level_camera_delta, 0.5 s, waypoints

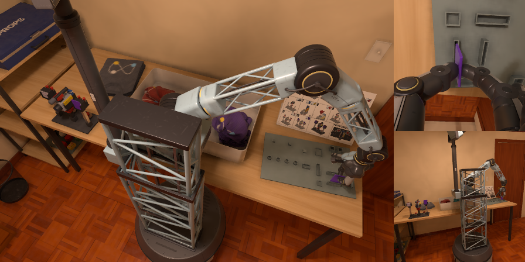R 678 1079 563, 2 100 9, 24 -9 97, 0, tips 0 -12 175, 30 108 170, 0 10 177, -30 97 176. Base. Camera 1181, 0 79 61, 100 0 0

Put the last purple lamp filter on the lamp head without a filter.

R487344512500500500500t500511495i500500500m500485492r500500500 B500500500
